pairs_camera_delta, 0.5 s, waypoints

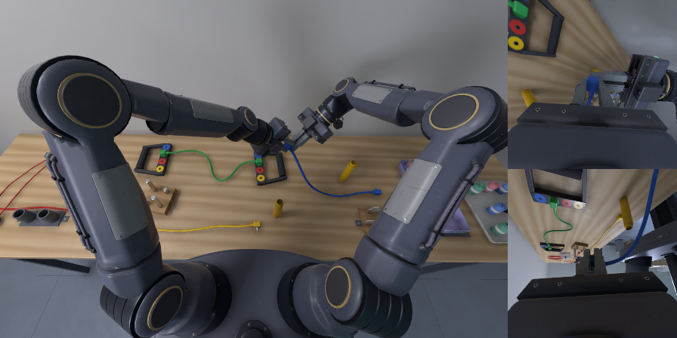R 130 -77 703, -64 63 44, 41 77 -49, 6. L 108 -76 681, 64 15 75, 65 -63 -43, 21. Base. Camera 784, 0 -55 -84

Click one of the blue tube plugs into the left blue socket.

R: position x=+0 y=+0 z=+0 rotation rx=+0.0 ry=+0.1 rz=-0.1 grip=+24 | L: position x=+0 y=-1 z=-1 rotation rx=+0.1 ry=+0.2 rz=-0.1 grip=-21 | base forward=+0 left=+0 turn_left=+0.0
